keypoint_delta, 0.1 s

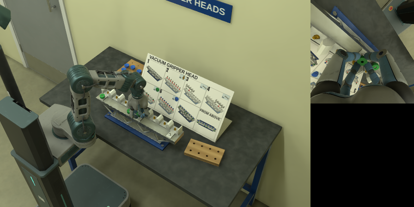R -129 1421 1325, -2 99 14, -79 -10 60, 22, tips 0 -20 157, 20 0 157, 0 21 157, -21 0 157. Base. Camera 1579, -2 71 70, 100 3 0

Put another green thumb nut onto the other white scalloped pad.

R500504500488499508512502490t500511495i483500491m500483492r518500491 B500500500
